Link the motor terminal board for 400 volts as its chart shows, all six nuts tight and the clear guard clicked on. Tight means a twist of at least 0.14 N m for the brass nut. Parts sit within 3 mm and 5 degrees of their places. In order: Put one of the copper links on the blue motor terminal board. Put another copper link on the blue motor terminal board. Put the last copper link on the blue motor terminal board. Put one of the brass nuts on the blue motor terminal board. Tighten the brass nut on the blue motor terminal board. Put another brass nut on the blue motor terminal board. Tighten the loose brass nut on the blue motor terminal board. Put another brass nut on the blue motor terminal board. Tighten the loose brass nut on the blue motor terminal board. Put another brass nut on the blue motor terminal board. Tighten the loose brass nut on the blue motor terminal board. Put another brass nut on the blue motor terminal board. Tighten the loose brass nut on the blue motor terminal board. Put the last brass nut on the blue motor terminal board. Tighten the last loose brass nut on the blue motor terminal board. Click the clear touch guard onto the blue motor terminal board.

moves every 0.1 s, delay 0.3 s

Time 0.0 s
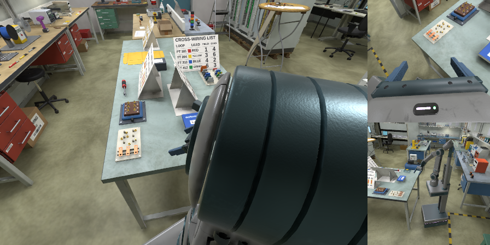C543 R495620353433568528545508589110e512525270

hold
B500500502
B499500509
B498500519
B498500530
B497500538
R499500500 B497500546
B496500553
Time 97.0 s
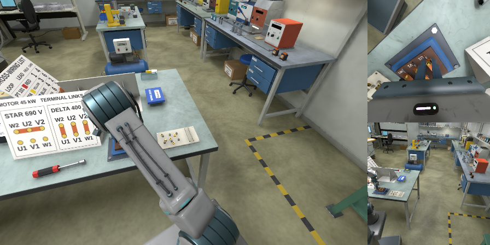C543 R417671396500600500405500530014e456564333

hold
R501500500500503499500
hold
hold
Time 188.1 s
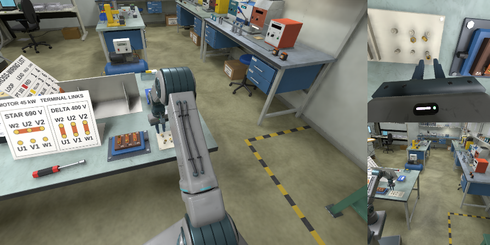C543 R468677420500600499409499459023e494564356

R501510500
R501513500
R500511500
R500508500
hold
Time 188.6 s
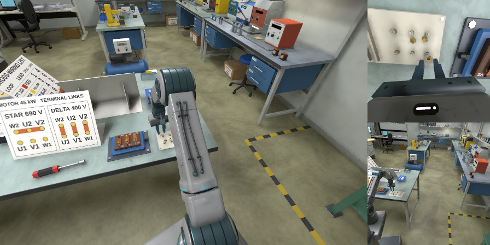C543 R468679420500600499409499459023e493565356

hold
R500500500501500500477
hold
hold
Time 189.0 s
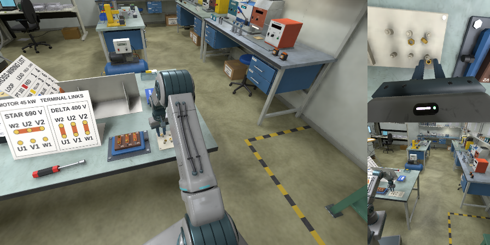C543 R469683420500600499409499459023e493567358

hold
hold
hold
R500497500
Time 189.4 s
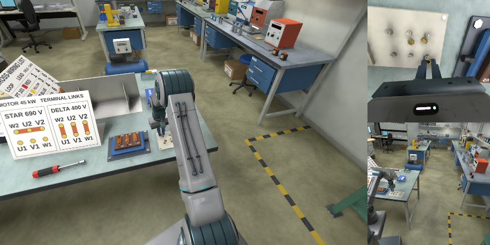C543 R469683420500600500409500459012e493566357

R500492500
R500486499e505493496
R499482499500498500500
R495481498500490499500
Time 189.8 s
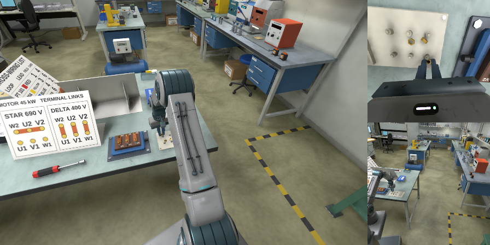C543 R469682420500600500409500459012e493566357

R489482497499479499500
R482485495499466500500
R478486494500457500500
R475487492500452500500
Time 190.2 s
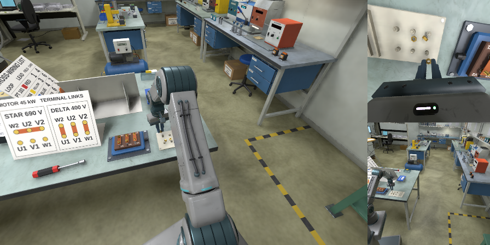C543 R467675419501600500413500450012e494563355

R473488492500450500500
R474489492500449500500
R475490492500449500500
R475491492500449500500
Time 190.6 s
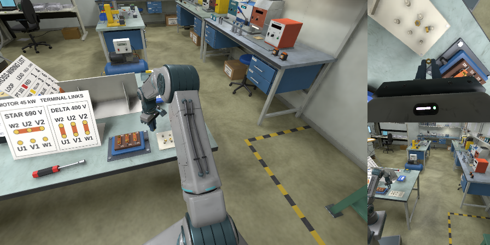C543 R456668416500600499470499405012e496561354

R475493492500449500500
R474496491500449500500
R473499491500449500500
R473501492500449500500
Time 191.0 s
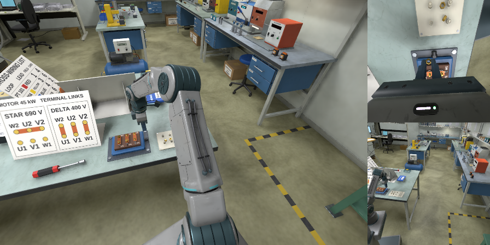C543 R445664413500600499545499411012e496563355

R474502492500449500500e497515510
R474501493500450500500e496516510
R476502493500450500500
R481504495500451500500
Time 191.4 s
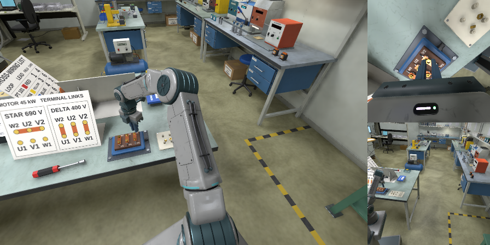C543 R435664410500600499591499457012e495566358

R487505496500455500500
R493504499500466500500
R498504499500478500500
R500502500500489501500
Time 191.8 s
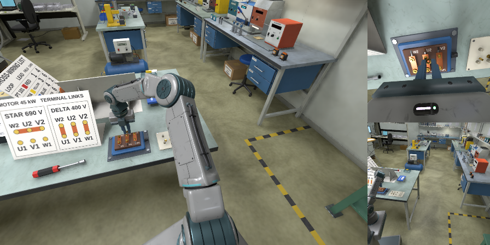C543 R425666407501600499596500529012e493573362

R500501500500496500500
hold
hold
R501501500
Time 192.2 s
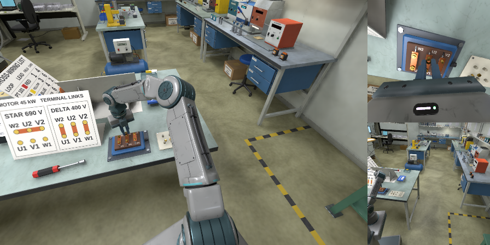C543 R424667407500600499583501555012e494575363

R501503500
R500506500
R500507500
R500506500
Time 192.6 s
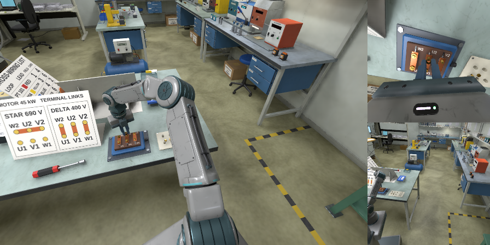C543 R424667407500600499583500555012e493576363

R500504500
hold
hold
R499501500500524501500
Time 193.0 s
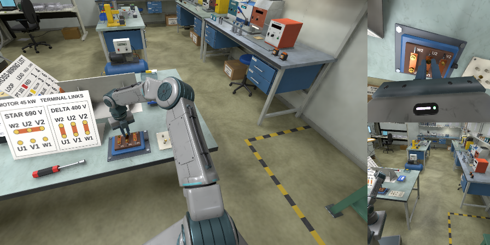C543 R424670407500600499583500555012e493577364

R499500499500548501500
R499500500500558500500
R499500500500559500500
R499500500500559500500e488493492
R499500501500559500500
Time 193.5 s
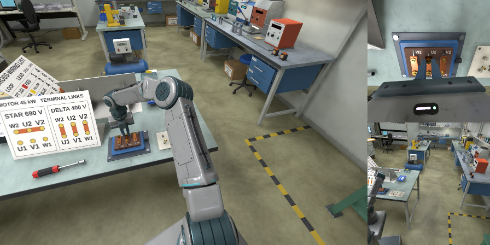C543 R424670407499600499597501524012e491575363

R500500501500559500500
R500500501500558500500
R501500501500558500500
R501501501499559500500
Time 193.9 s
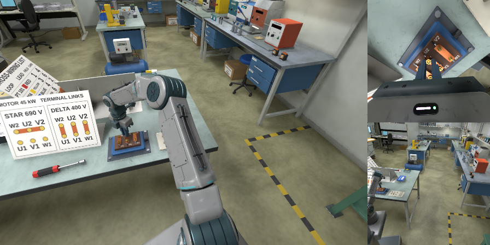C543 R423670407500600499580500441012e486571359

R502501501499559500500
R502501501499559500500
R502501501499559499500
R502501500499558499500
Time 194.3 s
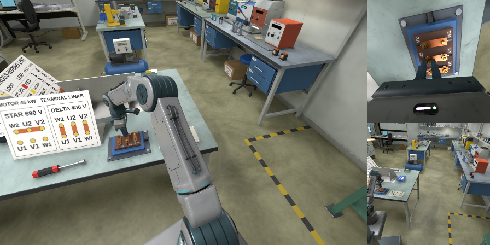C543 R423670408499600499495499400012e479568354

R503501500500558500500
R503501500500559500500
R503501499499559500500
R503501499499558500500
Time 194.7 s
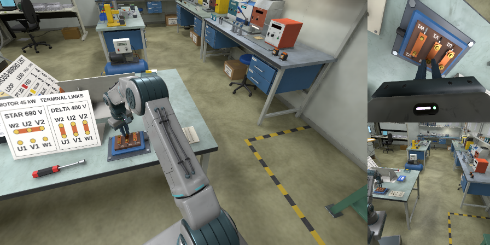C543 R423670409500600499421500439012e473567349

R503501498499558500500
R503501498499559500500
R502501498499559500500
R502501498499559500500
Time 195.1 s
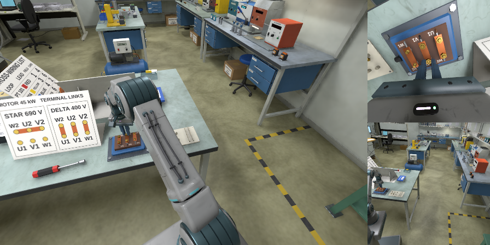C543 R424670409500600500401500511012e468567346

R501501498499558500500e488502492
R501501498500556500500
R501501498500546500500
R501501499500533500500
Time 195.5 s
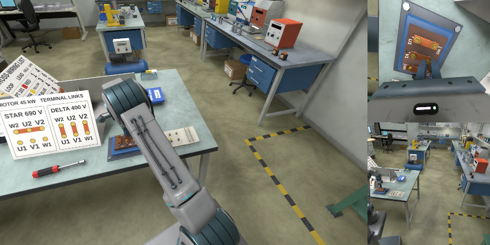C543 R425670409500600500445500584012e462567342

R500501499500518500500
hold
hold
R500501500500499500515
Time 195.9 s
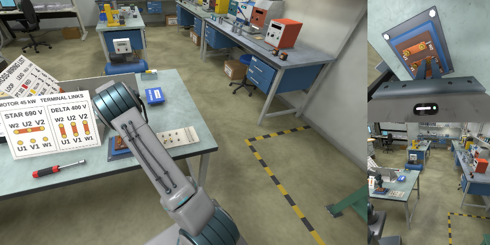C543 R425670408500600500510500599012e458568339

R500501500500499500509
hold
hold
R500499500500496500500
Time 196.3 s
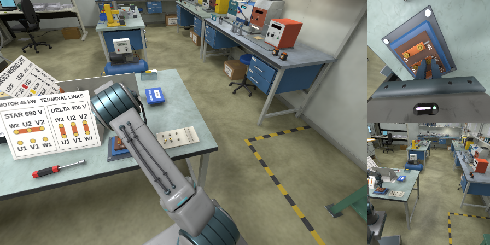C543 R425670408500600500516500599026e457568338

R500499501500475500500
R500500501500453499500
R499500501500442500500
R499500500500440500500
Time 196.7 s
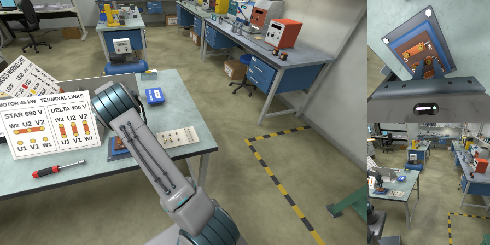C543 R425670408500600500513500599021e457568338

R499499500500440500500
R499499500500440500500
R499499500500440500500
R500500499500440500500
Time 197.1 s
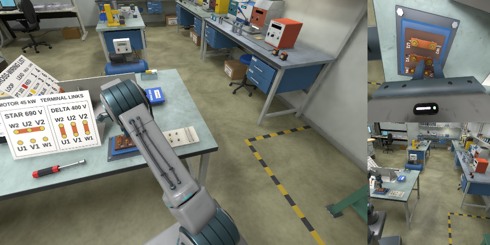C543 R425670408500600499439501580021e463567342

R500500499500440500500
R500500500500440500500
R500500500500440500500e517503512
R500500500500440500500
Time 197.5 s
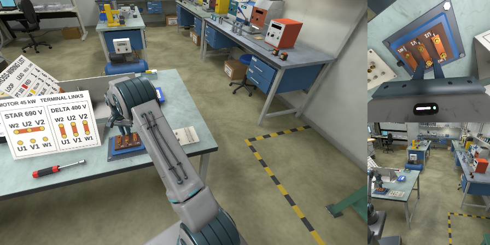C543 R424670408500600499400500491021e470566347

R500500500500440500500
R500500500500440500500
R500500499501440499500
R500500499501440500500
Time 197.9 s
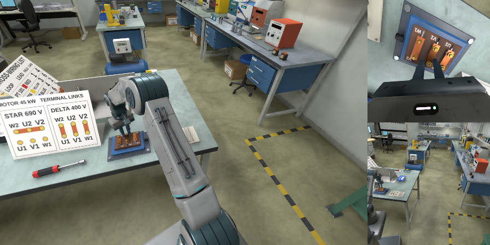C543 R424670408500600499436499423021e475567351

R500500500500440500500
R500500501500441500500
R500500500500441499500
R500500499500440499500e514509511
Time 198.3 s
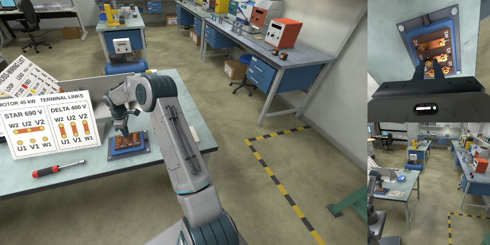C543 R424670407500600500520500402021e481569355

R500500500500440500500
R500500501500441500500
R500500500500447500500
R500500499500456500487
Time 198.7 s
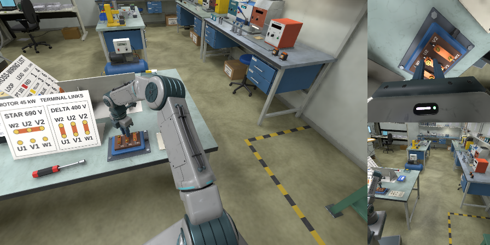C543 R424670407501600499589499454021e487572360

R500500500500474500500
R500500500500491500500
hold
R500500500500504500500
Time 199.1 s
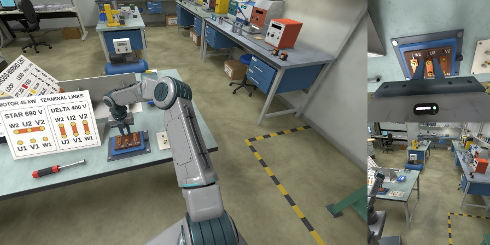C543 R424670407500600499596500529015e491576363

R500500500500525500495
R500500500500548500500
R500500500500558500500
R501500500500559500500
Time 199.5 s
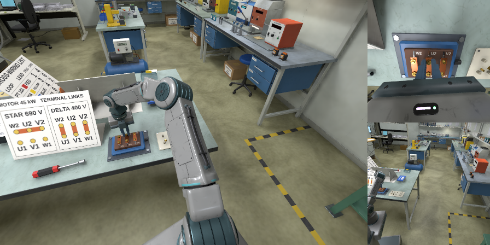C543 R424670407500600499594500535012e491576363

R501500500500560500500e490493492
R501500500500560500500
R501501500500560500500
R501501500500560500500
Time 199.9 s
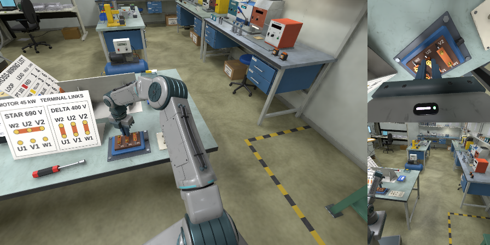C543 R424670407500600499591500459012e487572360

R501501499500560500500
R501501499499560500500
R501501499499560500500
R502501499499560500500
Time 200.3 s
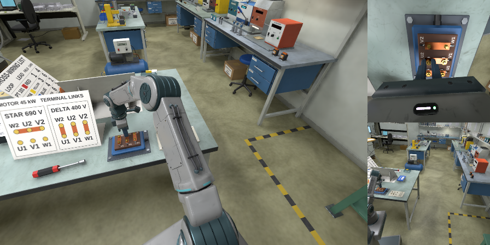C543 R424670408500600499525500403012e482569356

R502501499499560500500
R501501499499560500500
R501501499499560499500
R501501499499560500500
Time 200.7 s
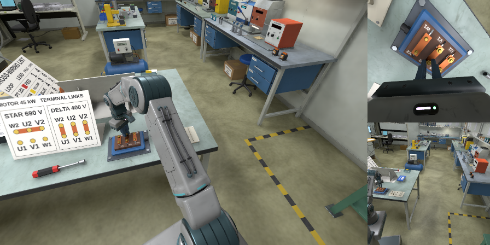C543 R424670408500600500440499420012e476567351

R501501499500560500500
R501501499500560500500
R501501499499560500500
R501501499499560500500
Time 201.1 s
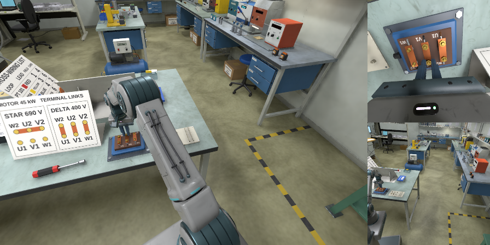C543 R424670408500600499400500497012e469566347

R501501499500560500500
R501501499500559500500
R500501499500553500500
R500501499500544500500
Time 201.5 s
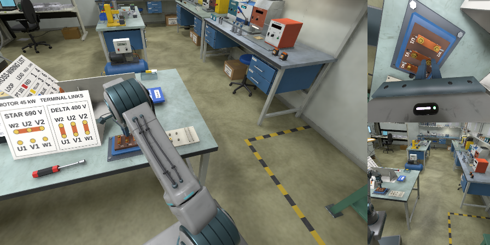C543 R424670408500600499444500583012e461567341

R500501500500526500500
hold
R500501500500501500500
hold
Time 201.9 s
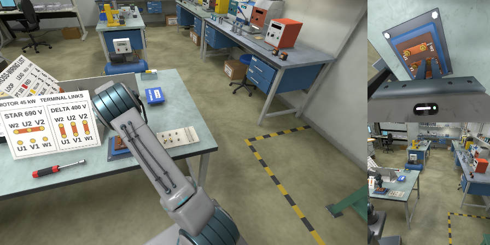C543 R424670408500600500507500600012e457568338

R500501500500500500514
R500501500500500500509
hold
hold
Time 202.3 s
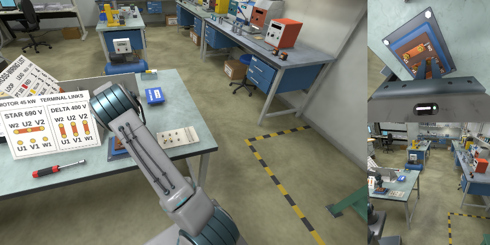C543 R424670408500600500516500599012e457568338

R500499500500495500500
R500499500500475500500
R500500500500453500500e514496510
R501500500500442499500
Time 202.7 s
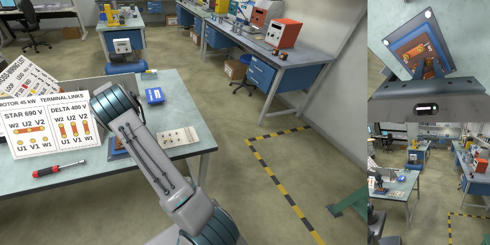C543 R424670408500600500513500599021e457568338

R501500500500440500500
R500499500500440500500
R500499500500440500500
R500500500500440500500
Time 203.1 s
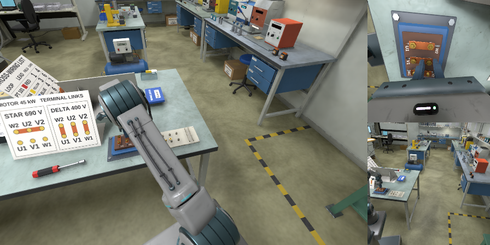C543 R424670408501600500449501586021e461567341

R500500500500440500500
R500500500500440500500
R500500500500440500500
R500500500500440499500
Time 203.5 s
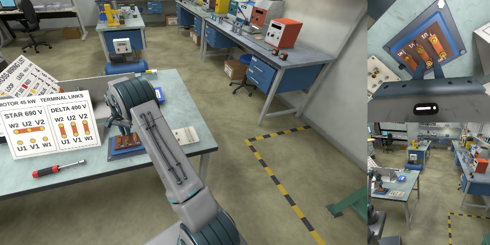C543 R424670408500600499401500514021e467566345

R500500500500440499500
R500500500500440500500
R500500500500440500500e517504513
R500500500500440500500
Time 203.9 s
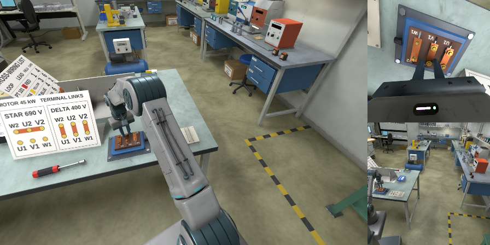C543 R424670408501600499436500424021e475567351

R500500500500440500500
R500500500500440500500
R500500499500440500500
R500500500500440500500
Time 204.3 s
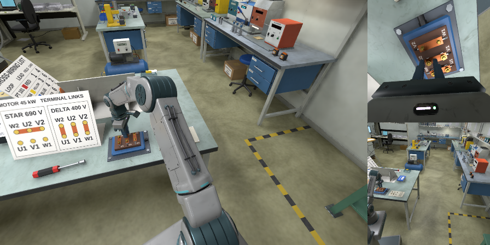C543 R424671408500600499508499400021e480569355

R500500500500440500500
R500500500500440500500
R500500500500442500500
R500500500500447500500
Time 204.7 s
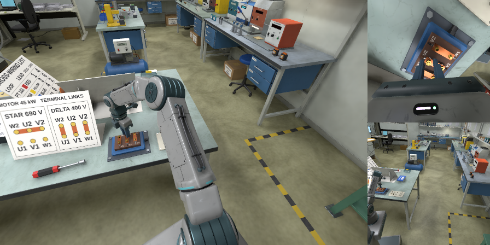C543 R424670408500600499583499444021e486572359

R500500500500456500487e510510508
R500500500501474500500
hold
R500500500500499500500
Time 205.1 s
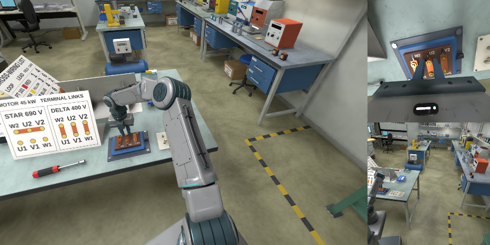C543 R424670407500600499597500523021e490576363

R500500500499504500495
R500500500500525500500
R500500500500548500500
R500500500500558500500
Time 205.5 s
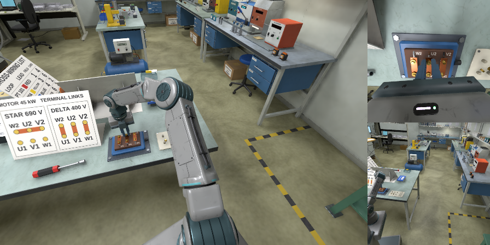C543 R424670407500600499593500537012e492577364

R500500500500560500500
R501500500500560500500
R501500500500560500500
R501500500500560500500
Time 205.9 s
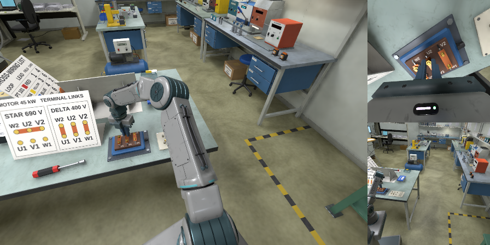C543 R424670408500600499595500469012e489574361

R501500499500560500500
R501500499500560500500
R501500499500560500500
R501501499499560500500
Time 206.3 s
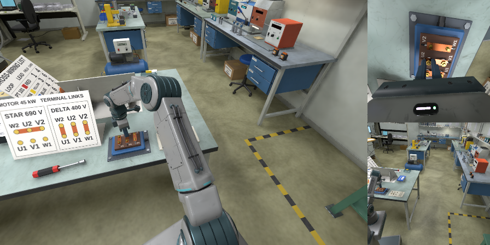C543 R424670408500600499535499406012e483570357

R501501499499560500500
R501501499499560500500
R501501499500560500500e488498492
R501501499500560500500
